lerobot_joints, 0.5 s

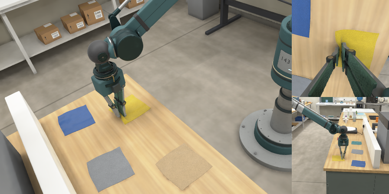R joints 10 53 118 0 90 -107, 1067 -192 923, 0 0 -100, -99 -11 0, 8. Torso joints 181. Camera 1316 589 1700, -33 -66 -67, -81 56 -15
{"j1.pos": 10.5, "j2.pos": 53.1, "j3.pos": 118.3, "j4.pos": -0.1, "j5.pos": 90.1, "j6.pos": -106.7, "grip.pos": 5, "t1.pos": 181.2}

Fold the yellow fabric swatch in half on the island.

{"j1.pos": 10.8, "j2.pos": 49.9, "j3.pos": 118.5, "j4.pos": 0.6, "j5.pos": 87.2, "j6.pos": -107.1, "grip.pos": 5, "t1.pos": 181.1}
